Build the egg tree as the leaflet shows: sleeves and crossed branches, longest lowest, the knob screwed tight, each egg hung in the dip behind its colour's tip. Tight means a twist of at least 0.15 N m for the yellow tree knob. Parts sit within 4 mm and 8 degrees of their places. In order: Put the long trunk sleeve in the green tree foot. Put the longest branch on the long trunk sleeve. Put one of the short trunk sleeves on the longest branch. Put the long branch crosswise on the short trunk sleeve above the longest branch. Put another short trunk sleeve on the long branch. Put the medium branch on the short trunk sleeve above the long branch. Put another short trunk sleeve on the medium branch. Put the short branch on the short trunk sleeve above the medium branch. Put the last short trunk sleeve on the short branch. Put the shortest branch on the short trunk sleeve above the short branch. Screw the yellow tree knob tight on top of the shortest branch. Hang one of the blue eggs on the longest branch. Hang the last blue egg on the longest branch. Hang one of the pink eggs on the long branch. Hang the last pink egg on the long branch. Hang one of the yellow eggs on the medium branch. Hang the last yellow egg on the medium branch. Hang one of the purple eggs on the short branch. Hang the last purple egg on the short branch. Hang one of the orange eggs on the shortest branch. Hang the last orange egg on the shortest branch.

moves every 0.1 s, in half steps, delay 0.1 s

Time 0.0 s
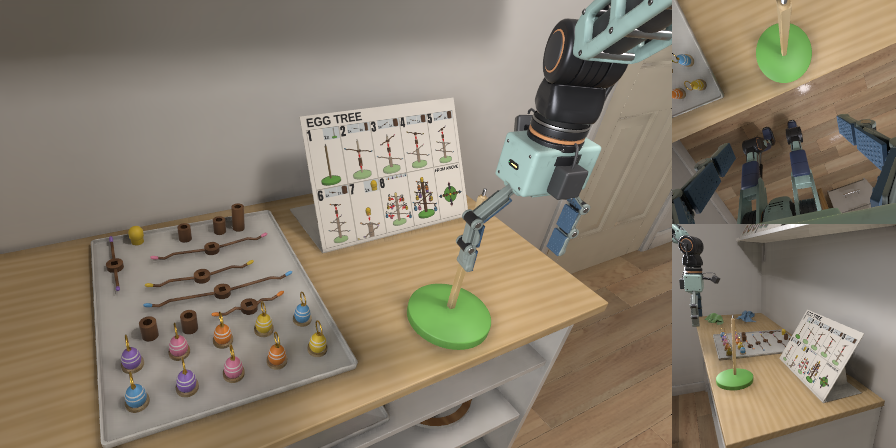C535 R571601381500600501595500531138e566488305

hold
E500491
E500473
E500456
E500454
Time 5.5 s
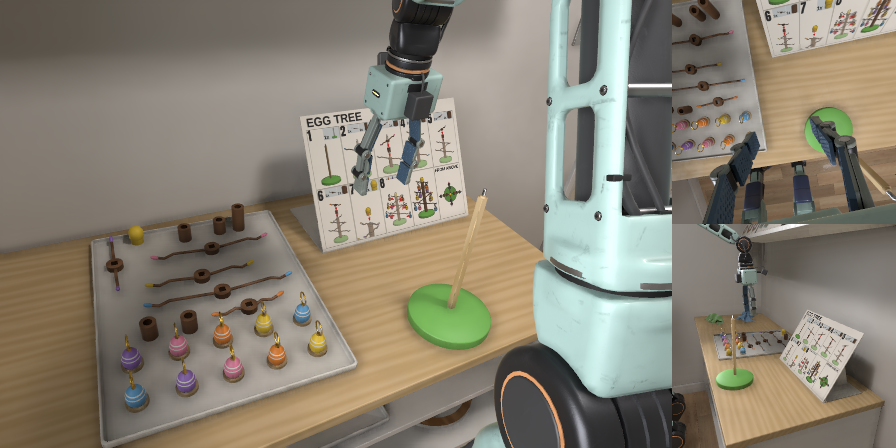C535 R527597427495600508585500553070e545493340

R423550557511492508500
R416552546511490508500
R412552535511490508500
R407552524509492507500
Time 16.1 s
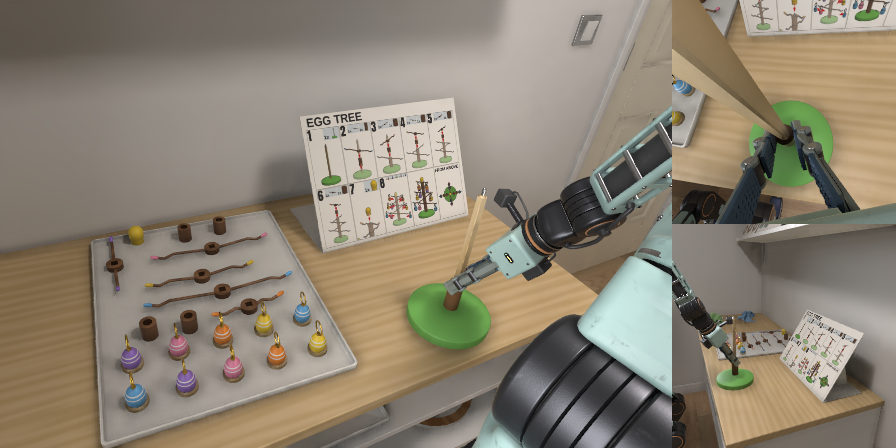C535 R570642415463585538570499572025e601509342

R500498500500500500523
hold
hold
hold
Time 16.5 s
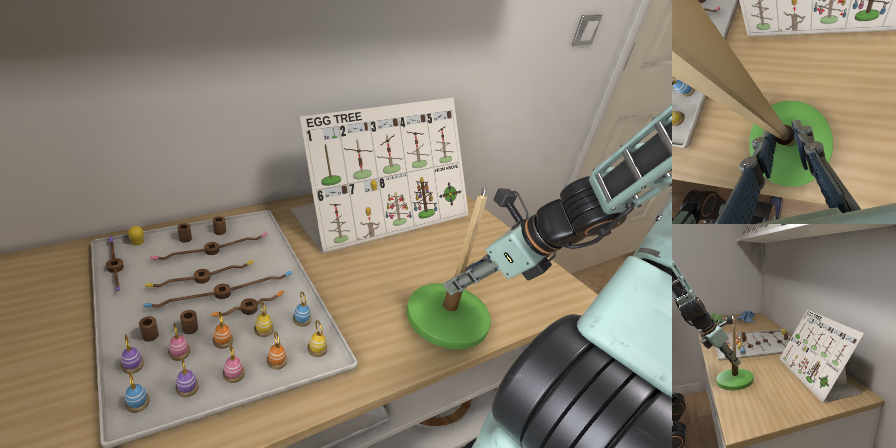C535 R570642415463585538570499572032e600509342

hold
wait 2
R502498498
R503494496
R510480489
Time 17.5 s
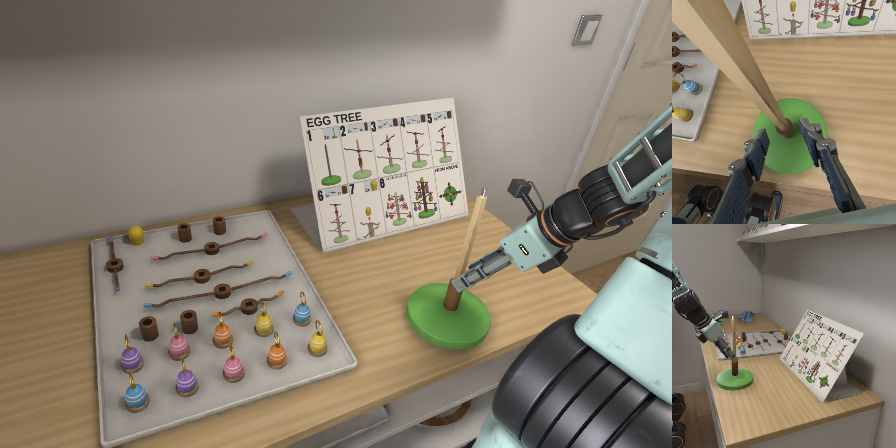C535 R574634411463585538570499572048e595502336

R507420456500492500500
R472432455500488502500
R438444456498482502500
R410464466498478502500
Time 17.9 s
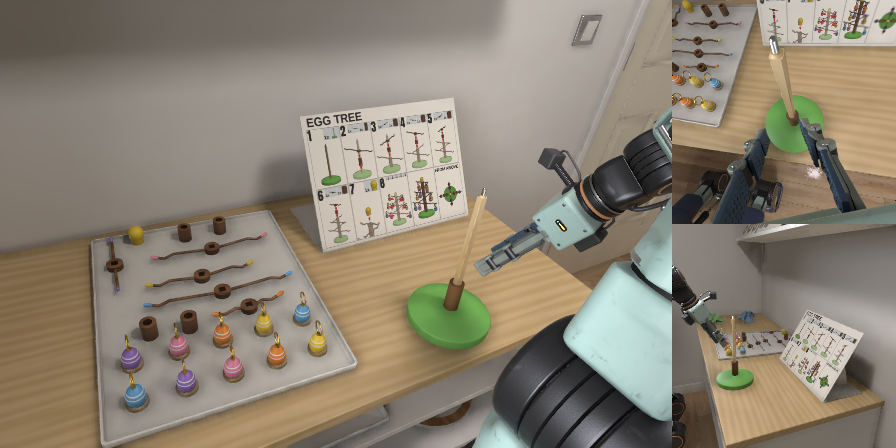C535 R577618403462585537568498574048e581491322

R394482478500474502500
R391504498500474502500
R393522514498474500500
R395534527500476500500
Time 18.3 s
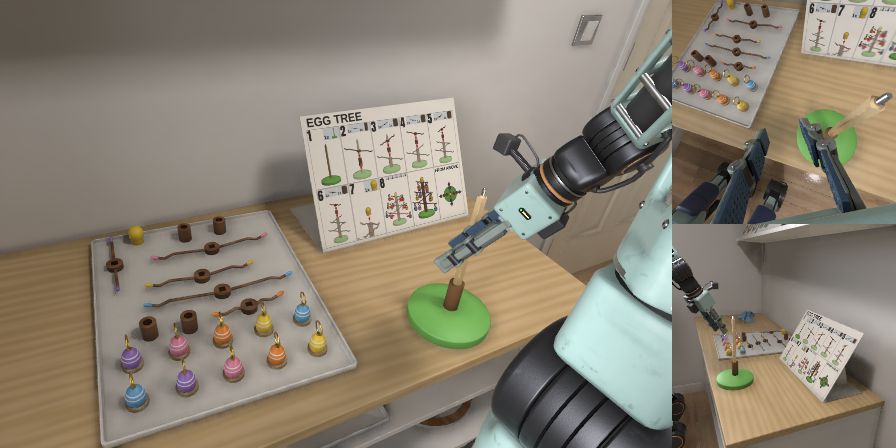C535 R554612397455585529553499585048e571488320

R396536531500476502500
R400536529500478502500
R400538531500478500500
R396538531502478500500
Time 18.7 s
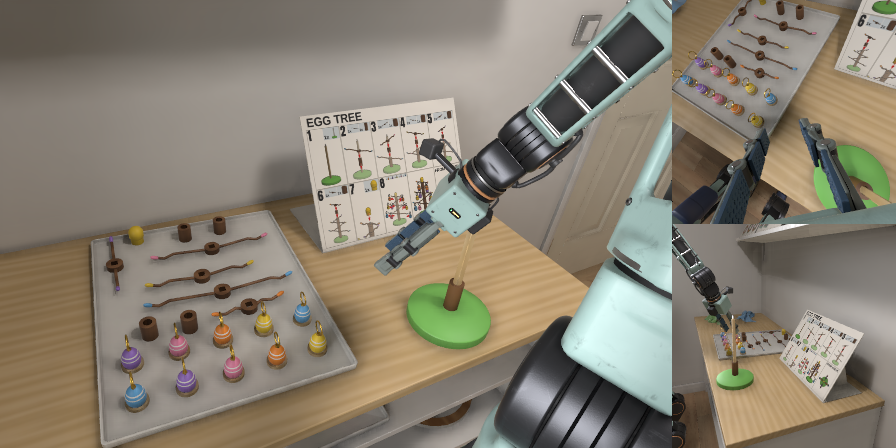C535 R532620404451585519537500593048e576493334

R398538533502478502500
R400538531502478502500
R400538531500478500500
R398538533500480500500
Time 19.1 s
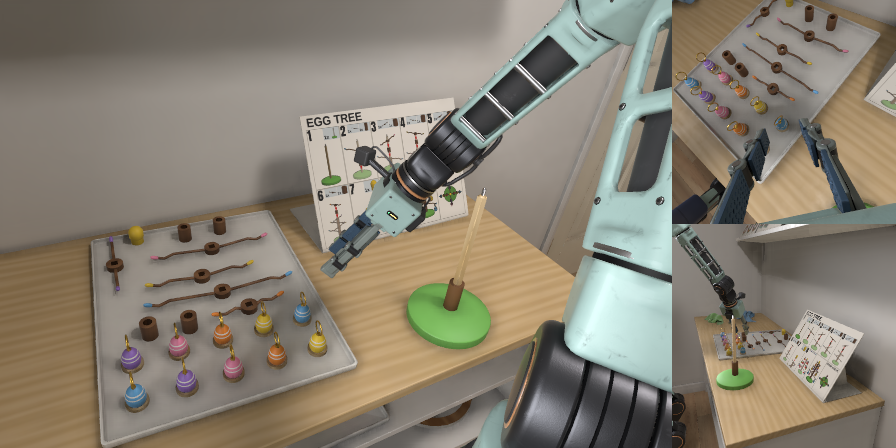C535 R509628411448585510520500598048e572503353

R398538533502480500500
R400540531502478500500
R400538529502478500500
R402538530502480500500
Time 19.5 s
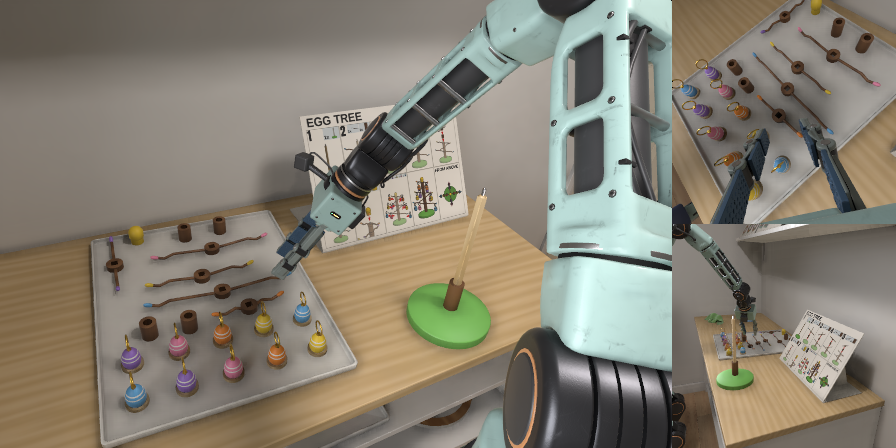C535 R487637418447585501503500600048e560514369

R406536530502480500500
R419530526500484500500
R442524520502488500500
R470512510
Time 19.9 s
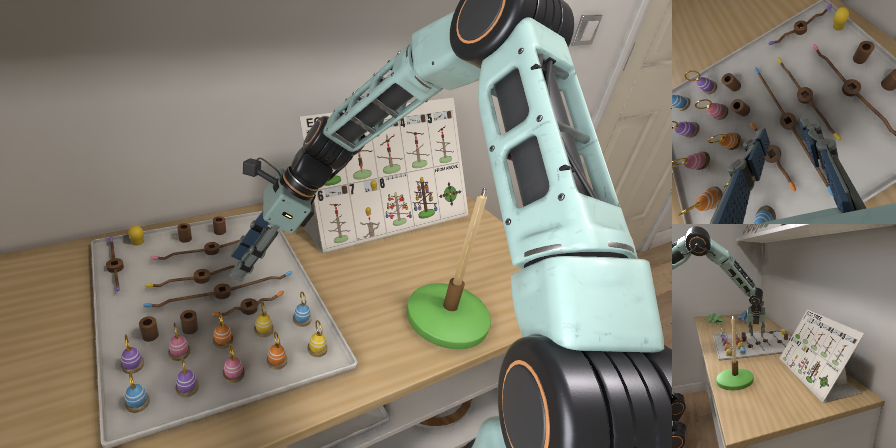C535 R467645424448585492487501599048e545528379

hold
hold
hold
hold
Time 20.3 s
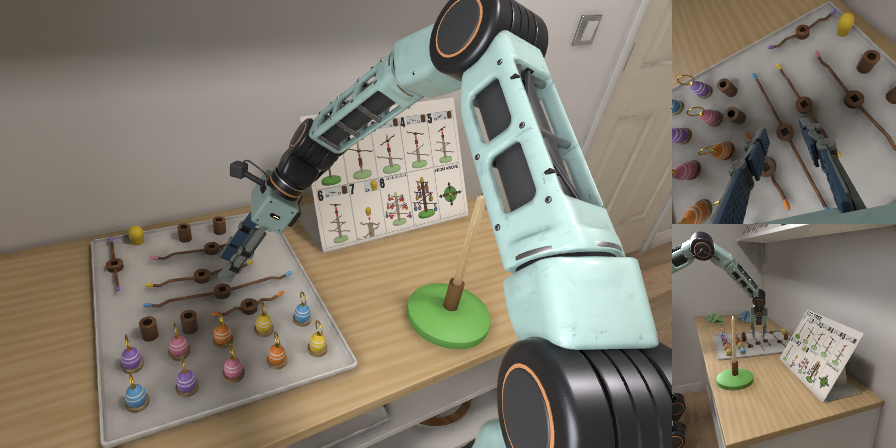C535 R463646426448585492485500599048e543530380

hold
R494518499
R488538496
R487548494498498500500
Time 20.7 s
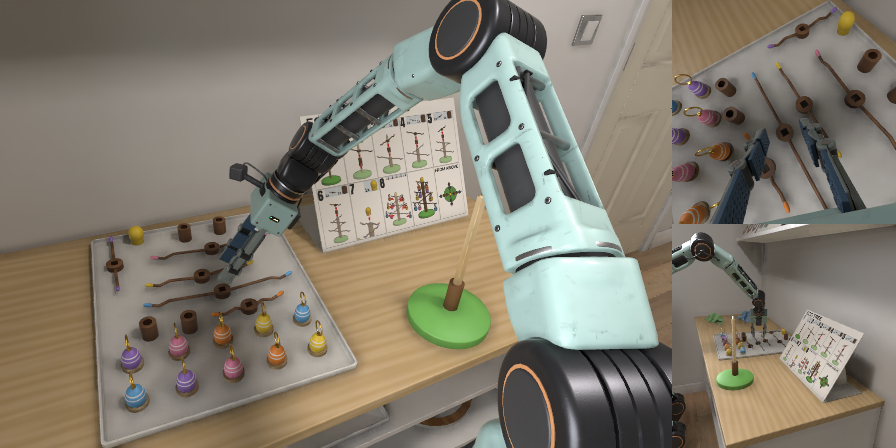C535 R462649425448585492485500599048e543531380

R489546492
R491540495
R492530497
R496516499
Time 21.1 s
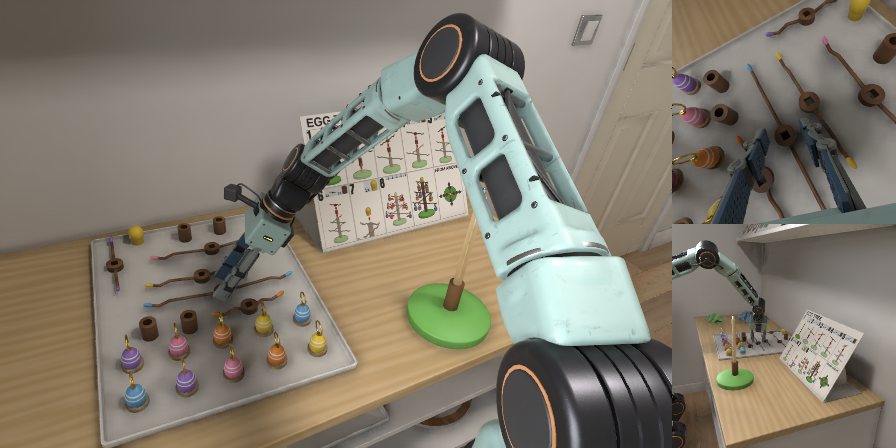C535 R460658424448585491484501599048e540538384

hold
hold
hold
R500500500500500500471
hold
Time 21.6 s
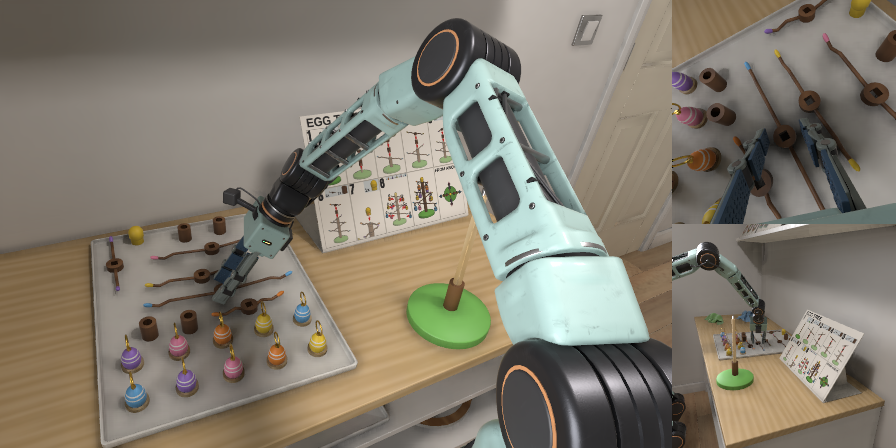C535 R460659424448585491484500599048e540540384

hold
hold
hold
hold
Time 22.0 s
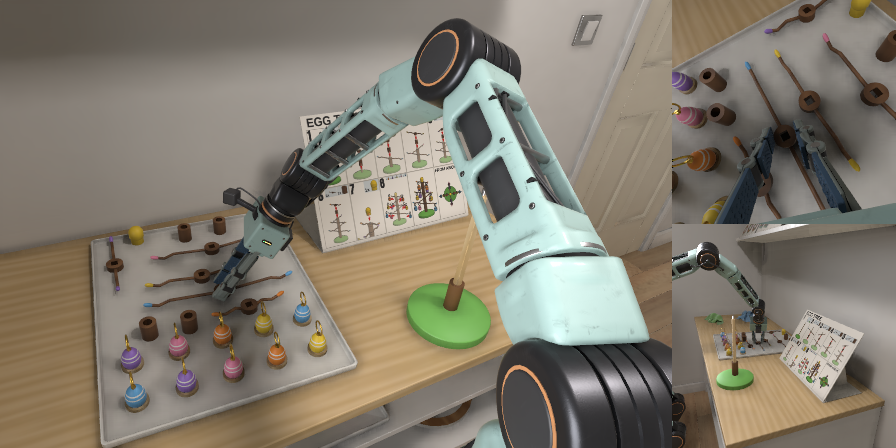C535 R460659424448585491484500599030e540540384

hold
hold
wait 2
R502472498
R506442499
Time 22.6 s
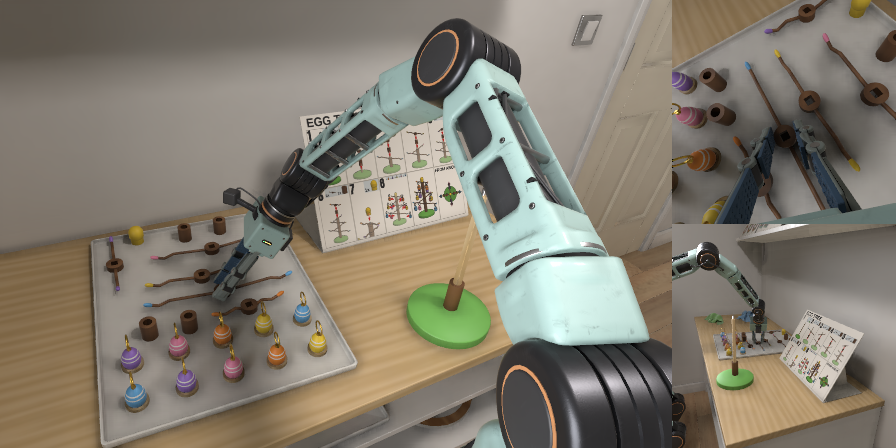C535 R460659424448585491484500599030e540540384

R524426500
R543428498500500500500
R565432496
R580436494
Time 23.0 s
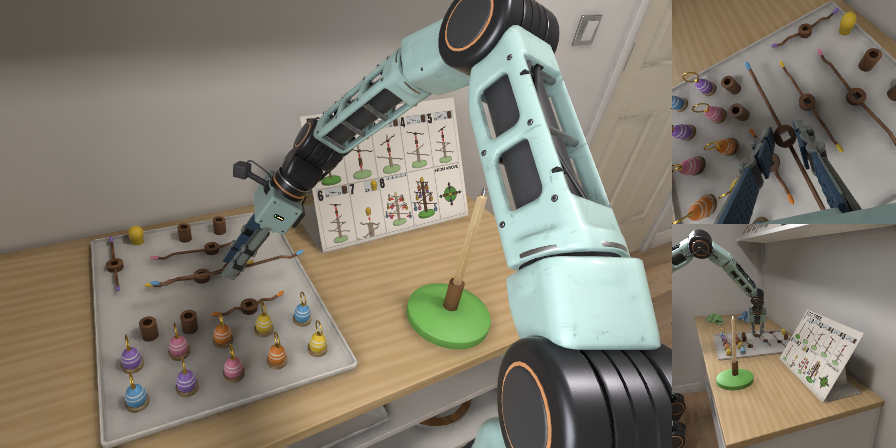C535 R467643424448585492485499599030e545529379

R585440497
R585440497
R588440495
R588438495
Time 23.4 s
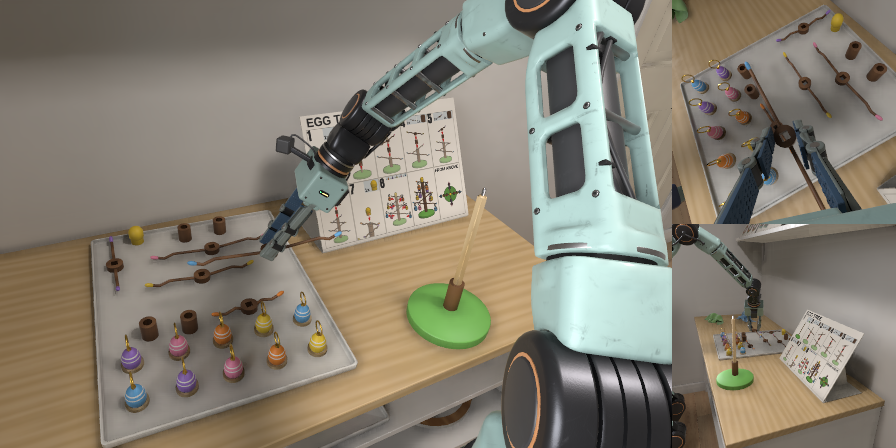C535 R485630422448585493485499599030e557517371

R588438495e537458453
R588438495e531462454
R588438495e531466454
R587438497
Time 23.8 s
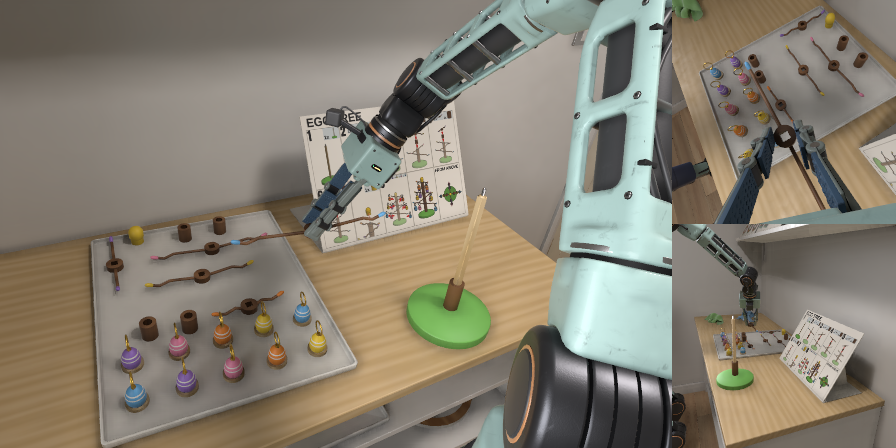C535 R505616421448585492485499599030e566508361

R585440497
R587438497
R588440495
R587440497
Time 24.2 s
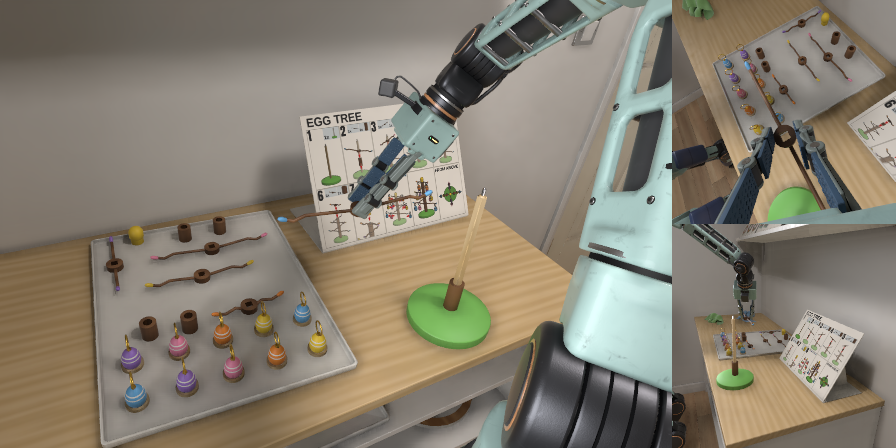C535 R524603420448585492485500599030e572501351

R589444497
R594448496500500500500
R596454494
R600460497
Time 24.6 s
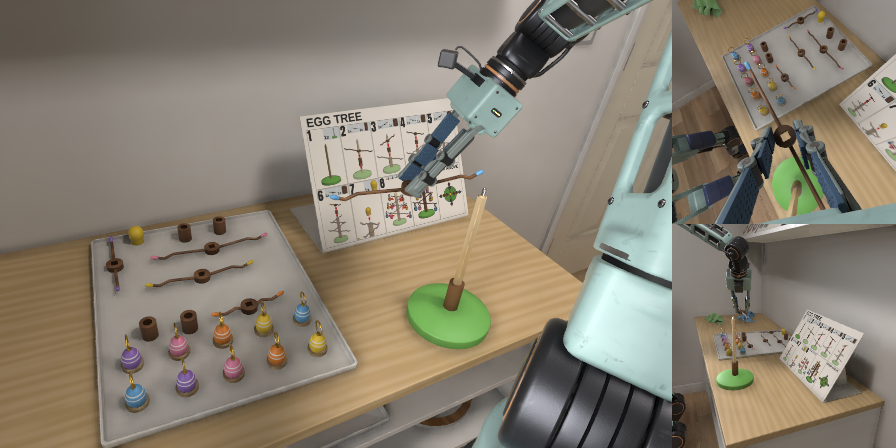C535 R541592418448585492485500599030e576498343

R600470497
R596478496
R582486494
R561492495
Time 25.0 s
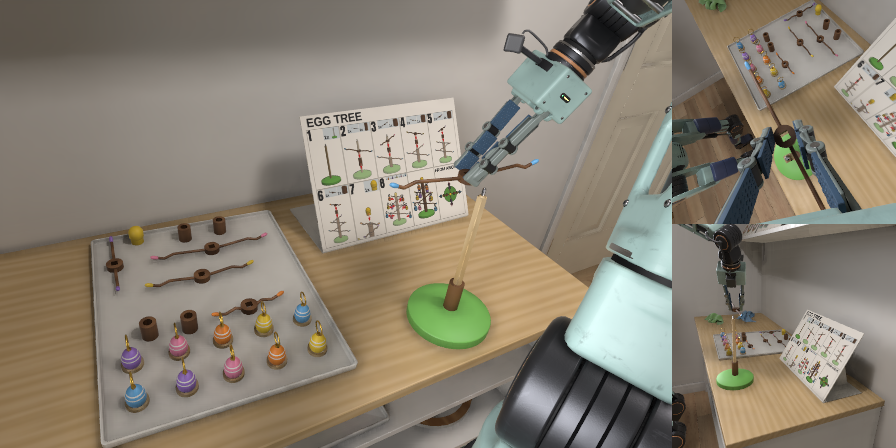C535 R564584417448585492485500599030e581498341

R533498499
hold
hold
R498500500
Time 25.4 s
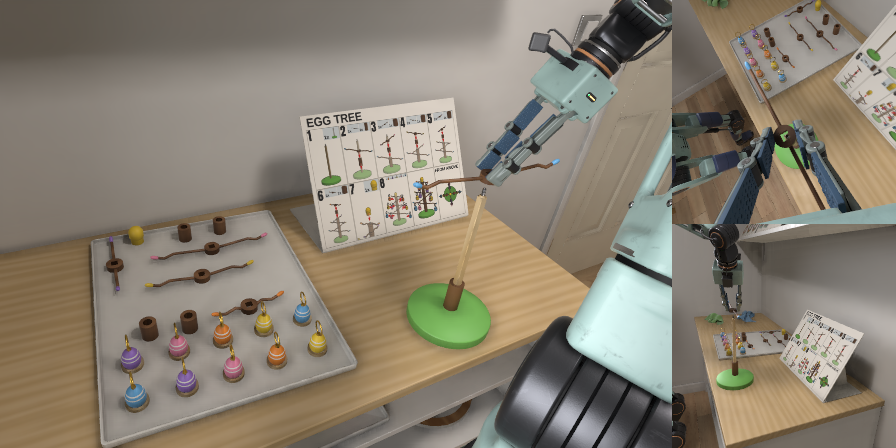C535 R571584417448585492485500599030e584500341

R500502500
R498514500
R496528499498500500500
R496530499
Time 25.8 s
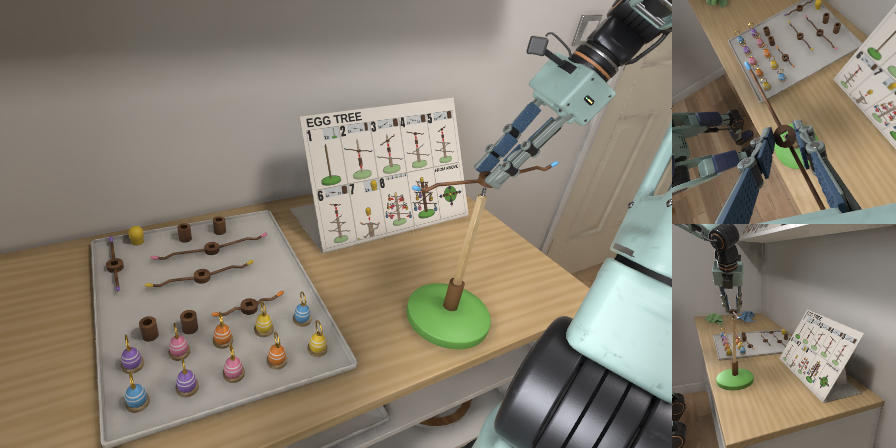C535 R570586416448585492485500599030e584500342

R500526502
R500518500
R500516500
R500514500
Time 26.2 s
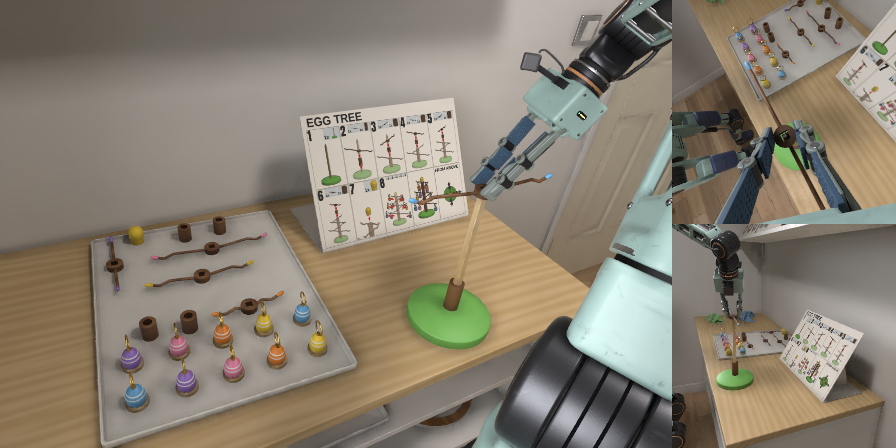C535 R570591417448585491485501599030e585501343

R500512500
R500506500
R500502500
hold
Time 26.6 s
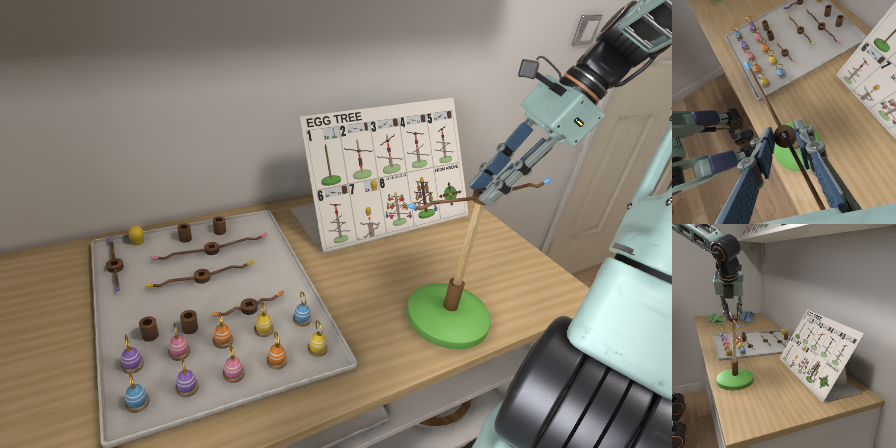C535 R570593417448585491485501599030e586502344

hold
R500526500
R500556500
R500580502
R500588500
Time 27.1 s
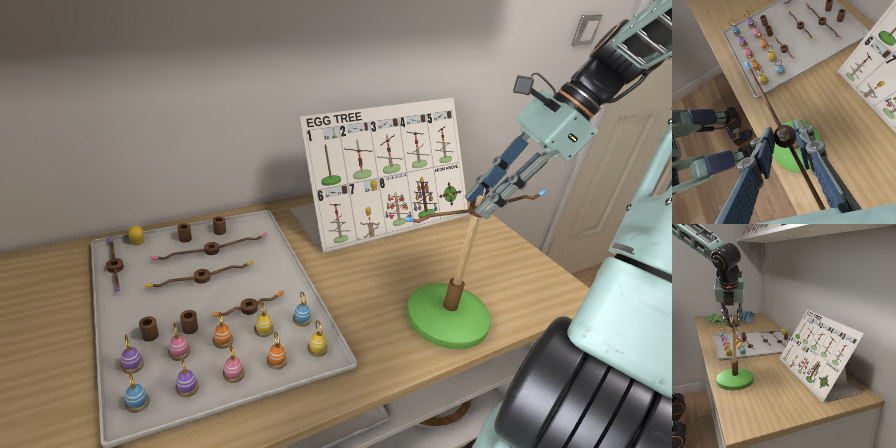C535 R570599417448585491485501599030e587503346

R500594500
R500592500
R500590500
R500586500
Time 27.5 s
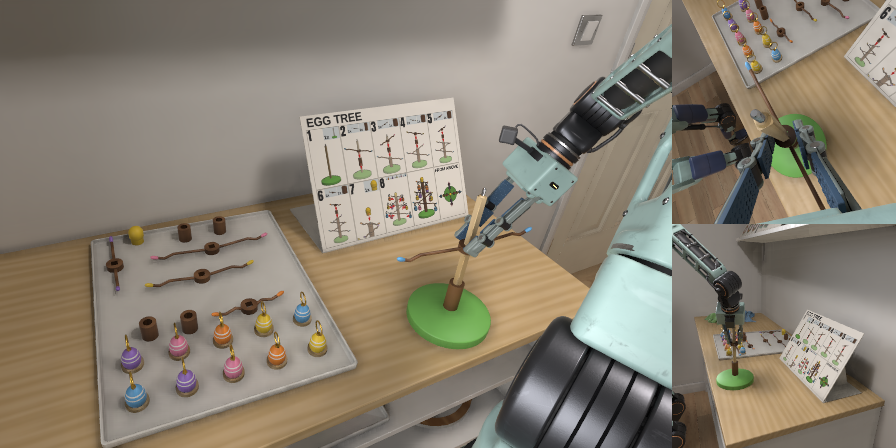C535 R570621417447585491485501599030e592510352

R498574500
R500558500
R500538500
R500524500
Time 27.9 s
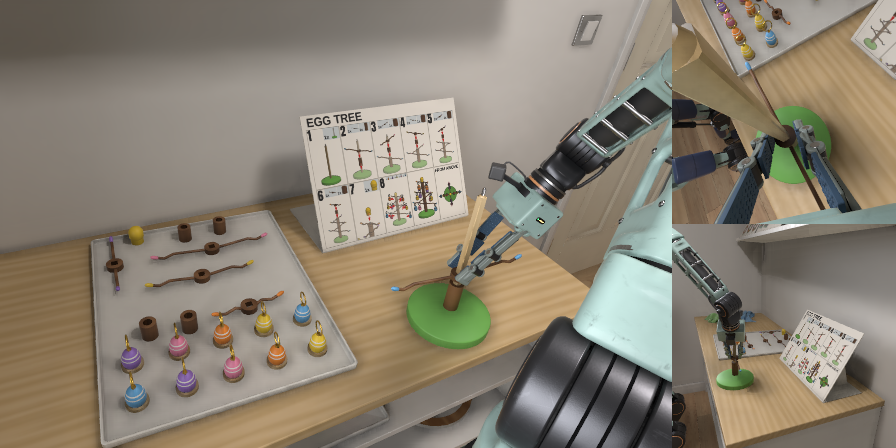C535 R570636417448585491485501599030e596518358

hold
R500502500
hold
hold
R500500500500500500515
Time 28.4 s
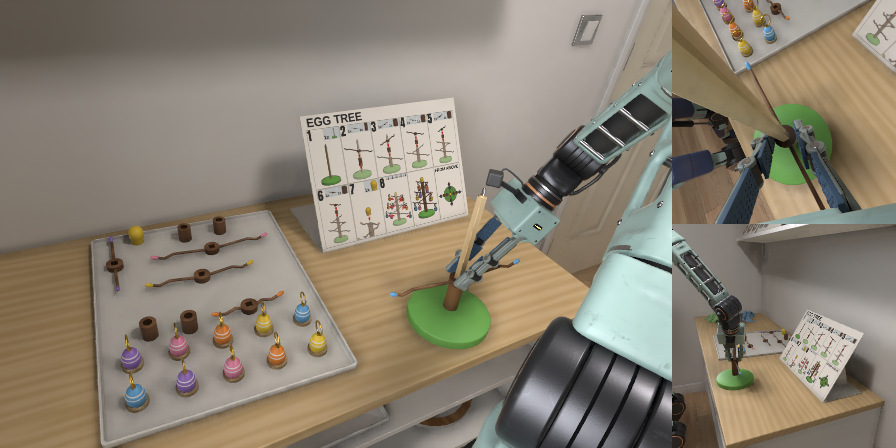C535 R570638417448585491485501599030e597520359

R500500500500500500514
hold
hold
R500498500
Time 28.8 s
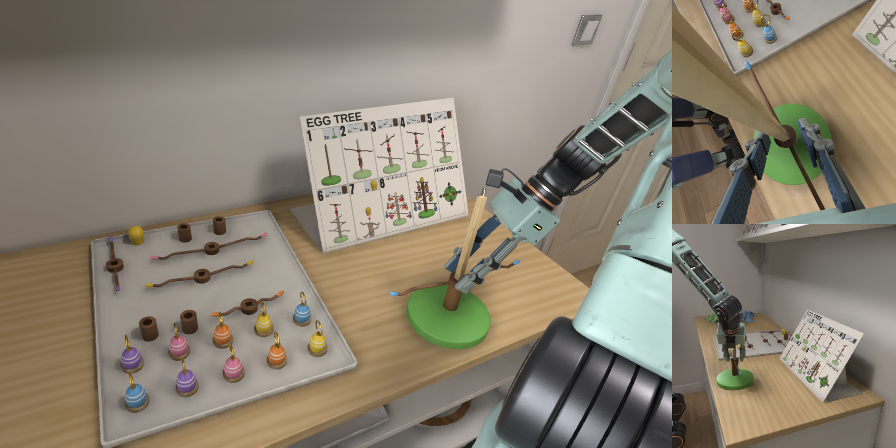C535 R570638417448585491485501599044e596520359

R502498500
R508488501
R520470503
R531448507
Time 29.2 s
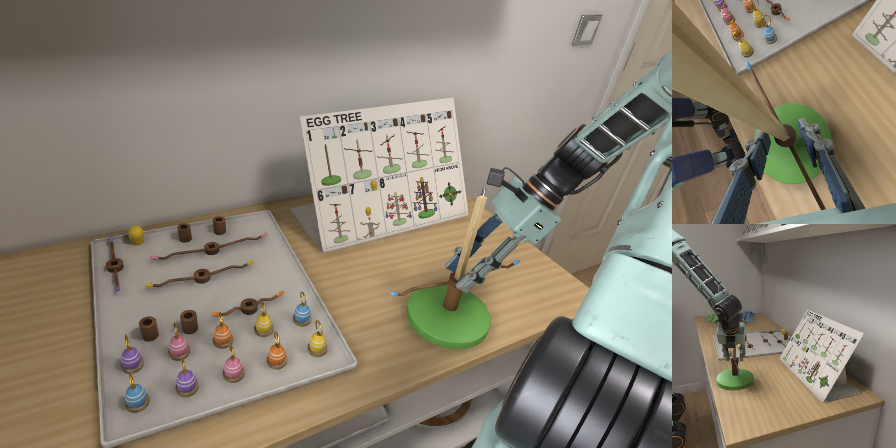C535 R571637417448585491485501599044e597519359

R545426509
R548420503
R544424492500498502500
R526438474500494502500
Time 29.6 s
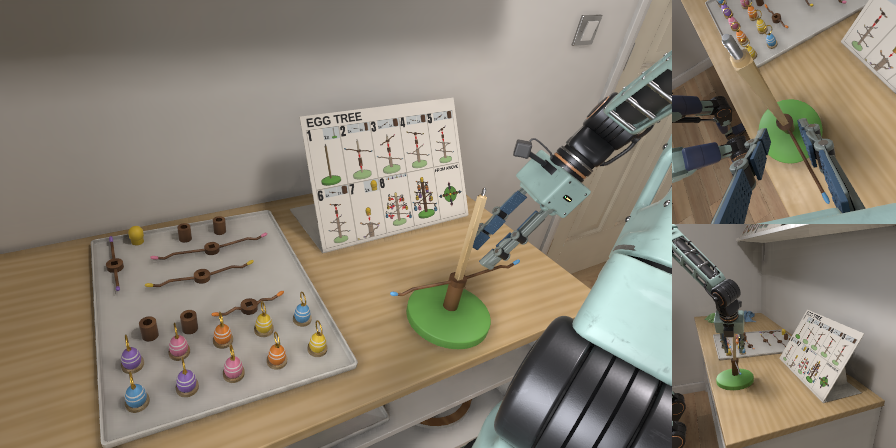C535 R579623418448585492485501599044e596514354

R508456449500488500500
R489472426500484500500
R478480408498482500500
R465486400498480500500
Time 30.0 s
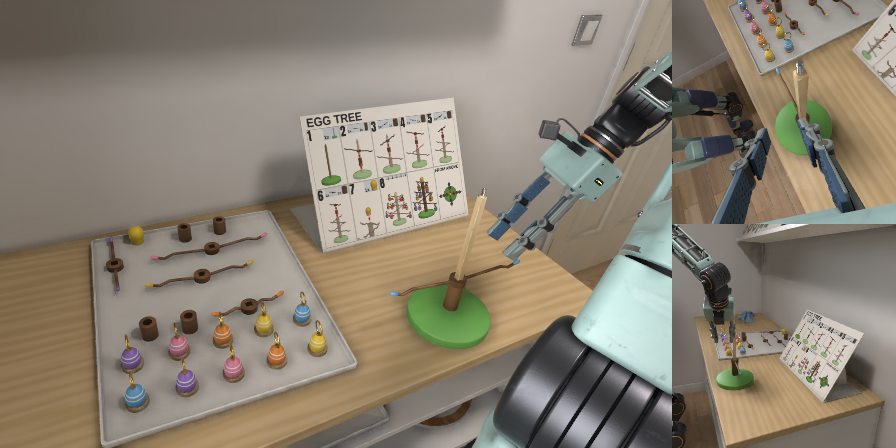C535 R582612408449585488478500597044e594507345

R452488402498476502500
R440492412498474502500
R424496426498472500500
R409502444500472500500
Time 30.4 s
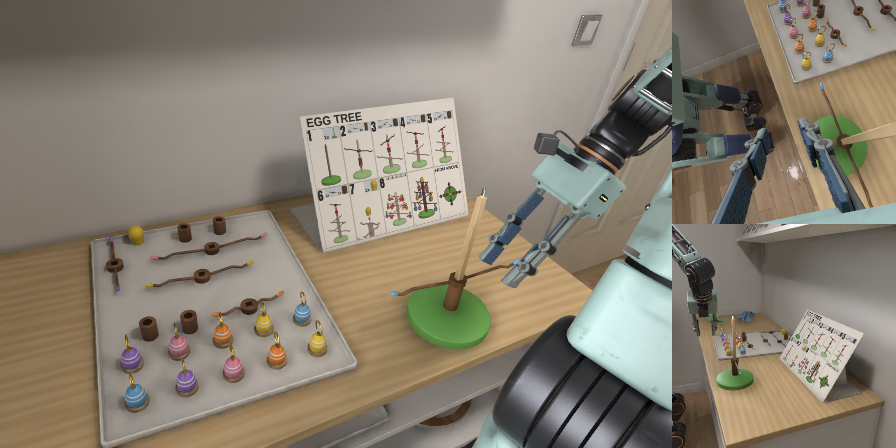C535 R573610389451585481464500593044e586497335

R398506464500472502500
R397512488498474502500
R396514508498476500500
R396516521500478500500
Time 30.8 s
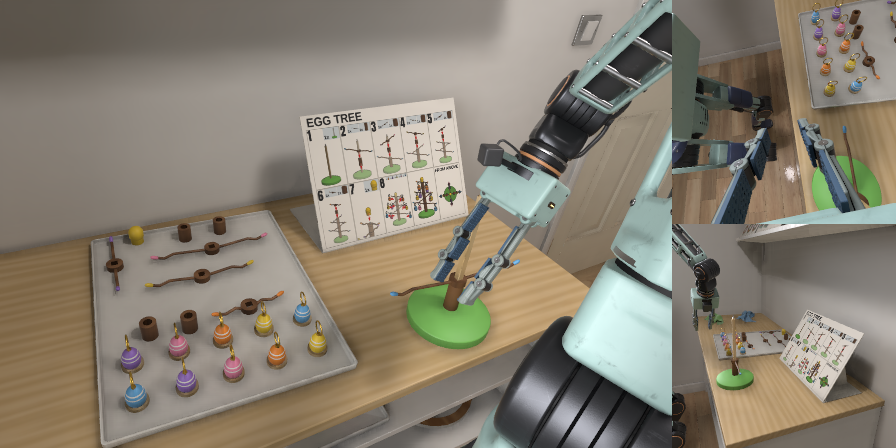C535 R551611379456585470444500583044e577494334

R399518529500480502500
R400520535500480502500
R401520538502482500500
R399518537502482500500
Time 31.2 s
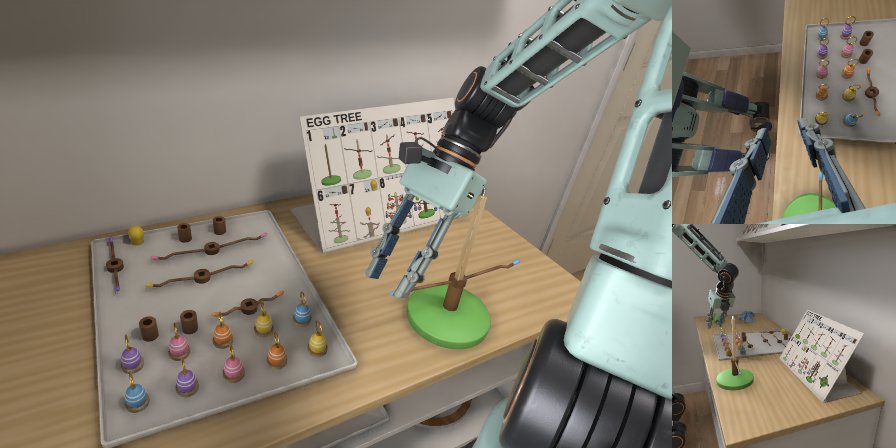C535 R528615385462585462431501572044e574499347

R399518537502482502500
R399520539502482502500
R401520538502482502500
R402520536502484500500
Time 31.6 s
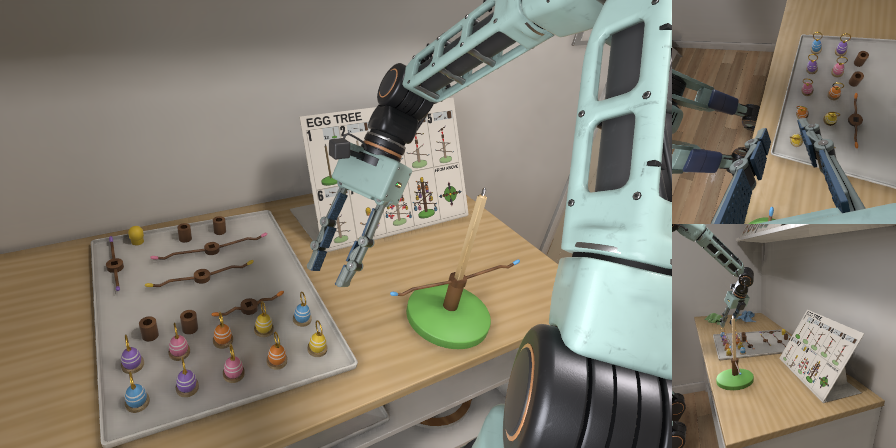C535 R506619394468585458421501562044e565509362

R401520538502484500500
R401520538502482502500
R401520538502482502500
R403520538502482502500
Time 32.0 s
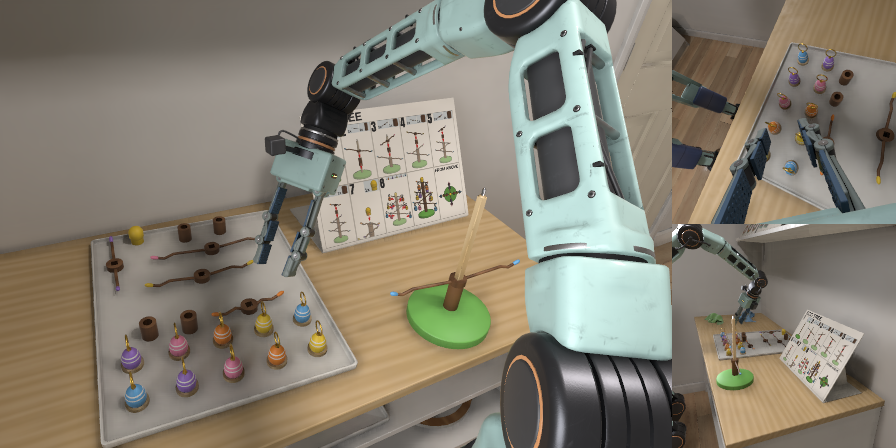C535 R485623402474585453413501550044e551522375

R406520536502484500500
R408522531502484500500
R416528524502486502500
R430542510502490502500
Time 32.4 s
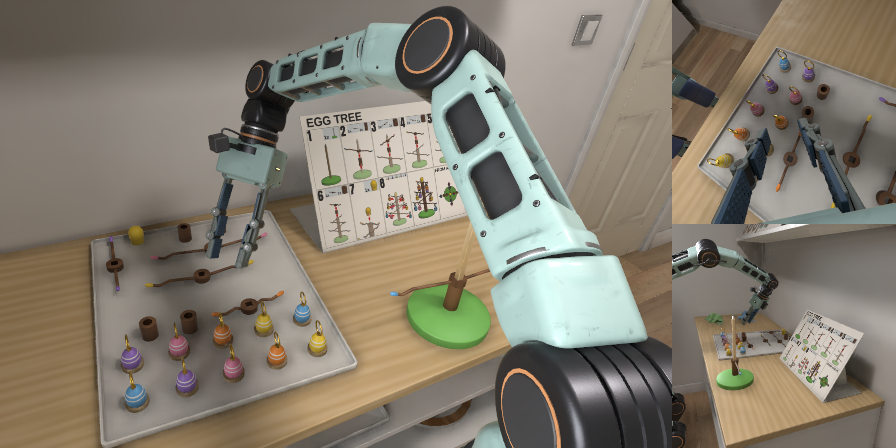C535 R464628410481585450407501537044e532540382

R447560490502492500500
R463564476
R478558472
R491540478500500502500
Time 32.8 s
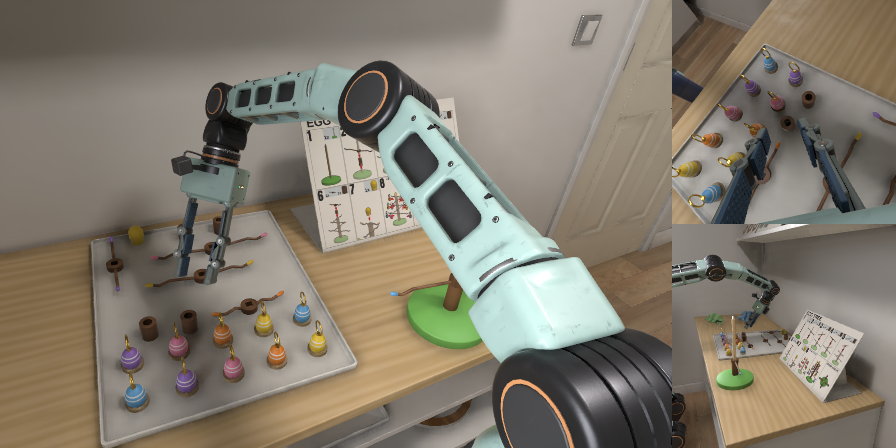C535 R451639408484585450405501531044e520553383

R498518490
hold
hold
hold
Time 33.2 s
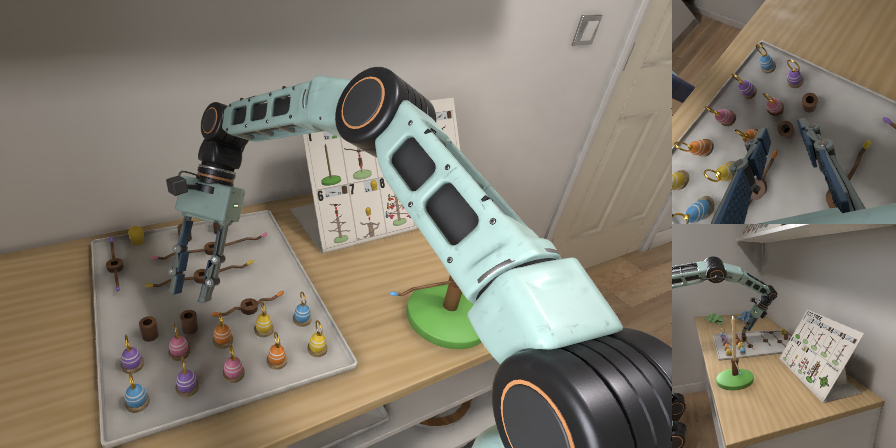C535 R450644406484585449405500531044e520554383

R499516494500508500500
R498534488500516500500
R498542486500520500500
R498540488500520500500
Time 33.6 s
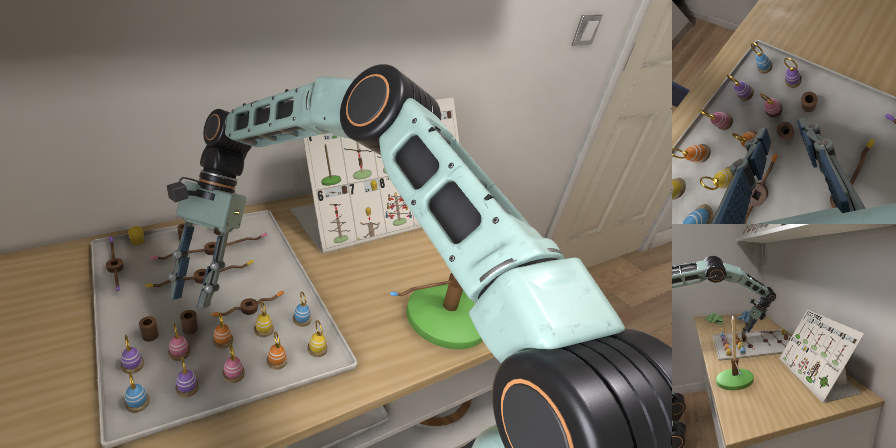C535 R450648404481585450407500536044e521553384

R498538488500516500500
R499534492
R501520496502502500500
hold
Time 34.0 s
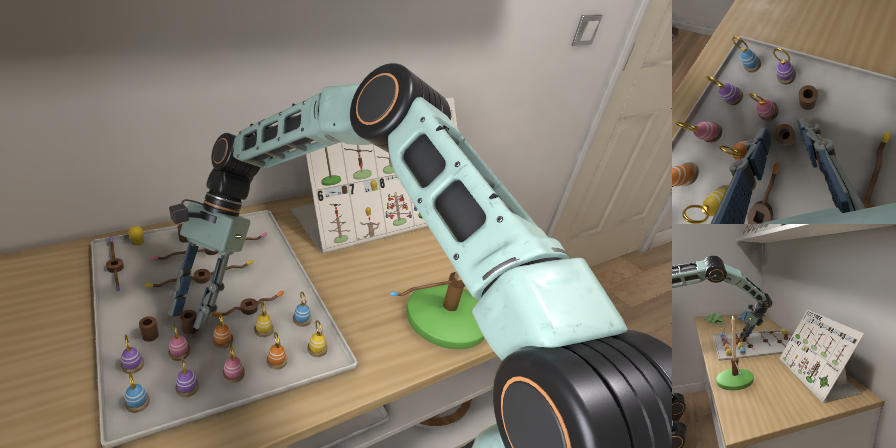C535 R449656402475585453411500546044e524554385

hold
hold
R500500500500500500469
R500500500
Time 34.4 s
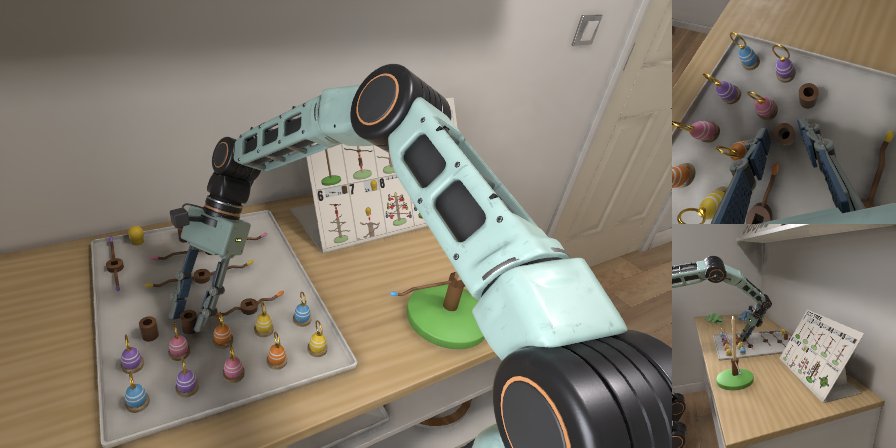C535 R449657402475585453411500547044e524554385

hold
hold
hold
hold
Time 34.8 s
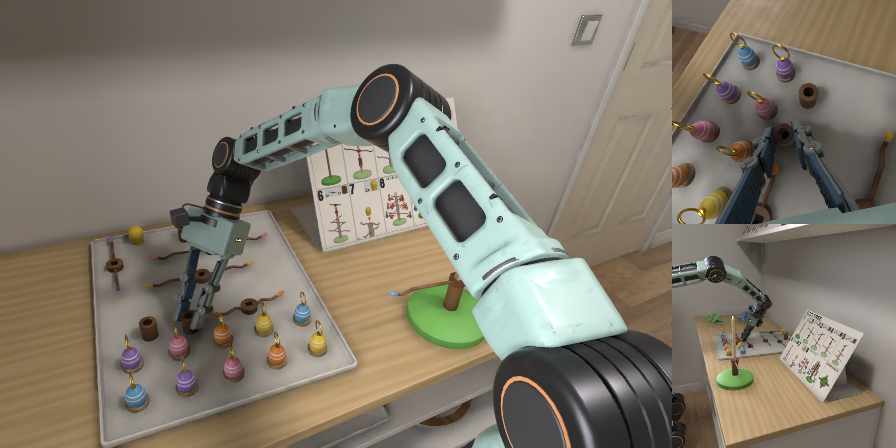C535 R449657402475585453411500547025e524554385

hold
hold
R502472500
R506440501500502500500
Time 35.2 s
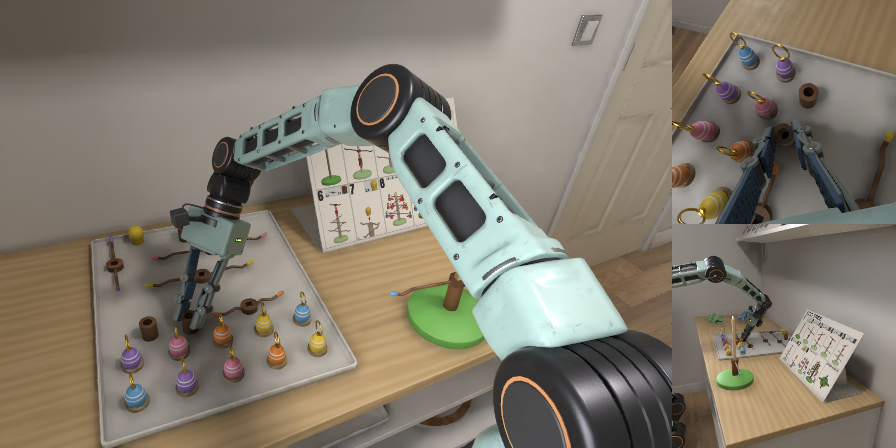C535 R450657401475585453411500546025e524554385

R524422504500508500500
R542424504498512500500
R561424509498516500500
R573428509498520500500
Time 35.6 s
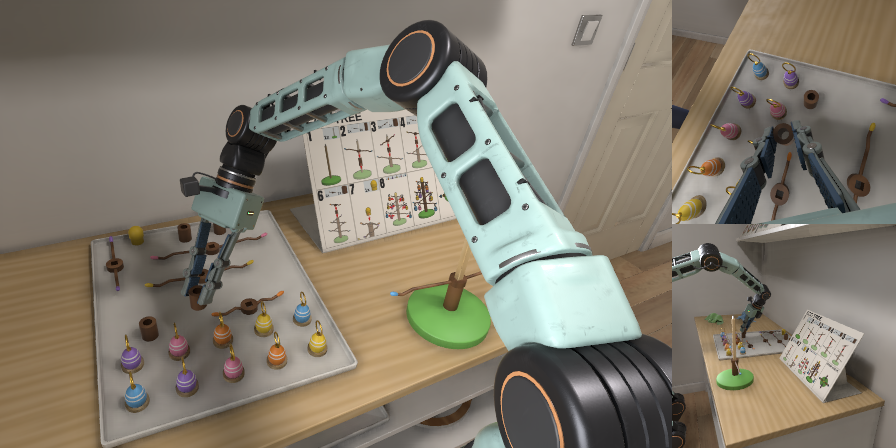C535 R456641403472585456415499553025e531541383

R580430508498522500500
R581430510498522500500
R579430510498520500500
R579432512498522500500
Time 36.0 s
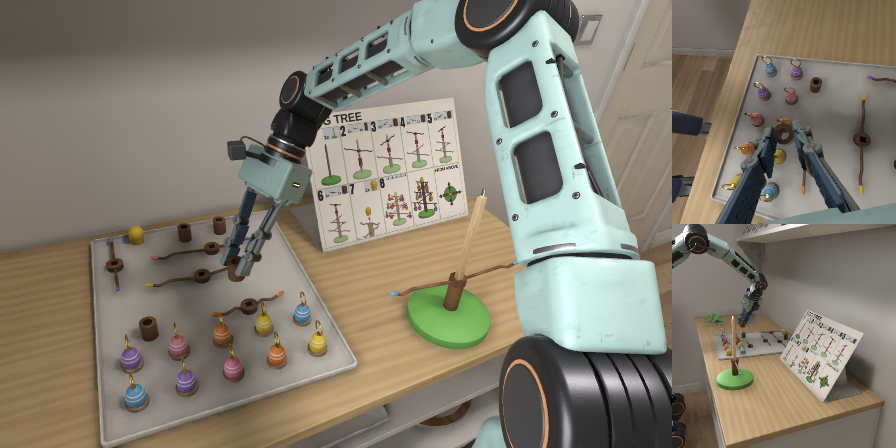C535 R473625404464585461425499567025e547524376

R581434510498522500500
R583434511498522500500
R583436511498522500500
R585440513498522498500
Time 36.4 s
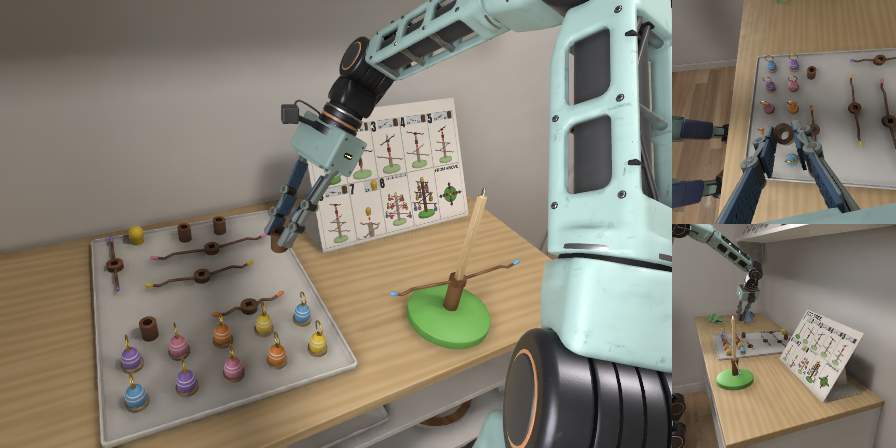C535 R491611407458585468438499579025e560511366

R589444513498522498500
R591448512498522500500
R593452512498522500500
R595456512498522500500
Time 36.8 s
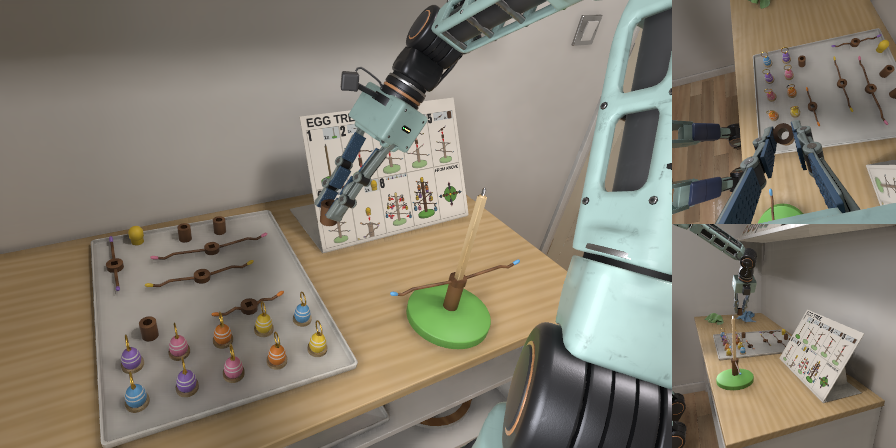C535 R511599409453585475453499588025e569502353

R595462512500522500500
R599466515500522500500
R599468513498522500500
R601472515498522500500
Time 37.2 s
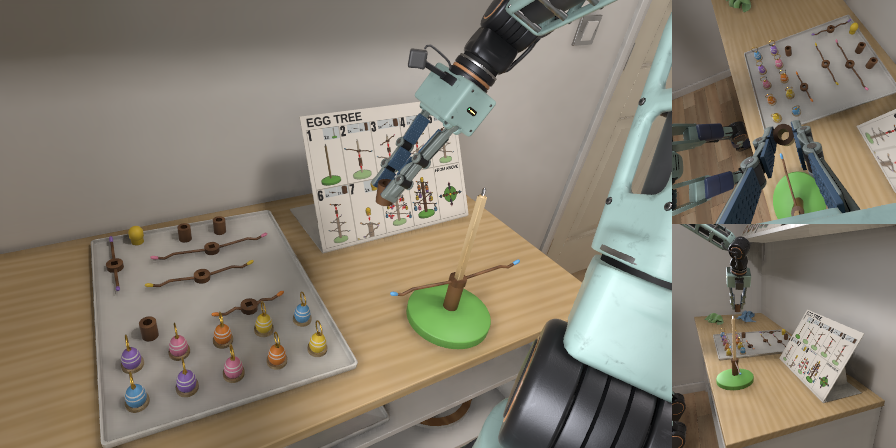C535 R532590411449585484469499595024e574497343

R601478513500522500500
R603480514500522500500
R601480513500522500500
R595482512498522498500
